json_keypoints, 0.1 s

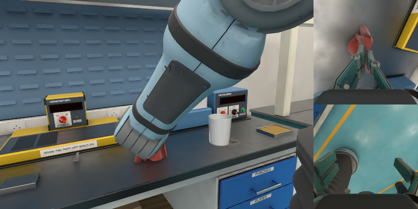R 521 -388 184, 0 0 -100, 0 -100 0, 120. L 421 496 88, 19 39 -90, 39 81 44, 3. Camera -171 233 339, 90 37 -21, 37 -93 -4
{"right": {"points": [520.8, -387.8, 303.8, 520.7, -317.8, 183.8, 520.7, -457.7, 183.7]}, "left": {"points": [398.3, 448.3, 195.9, 425.7, 505.0, 93.1, 416.6, 486.0, 82.8]}}

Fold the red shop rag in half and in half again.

{"right": {"points": [521.2, -387.5, 303.7, 521.1, -317.5, 183.7, 521.1, -457.5, 183.7]}, "left": {"points": [385.8, 421.1, 170.7, 419.6, 490.9, 78.3, 410.5, 472.2, 64.2]}}
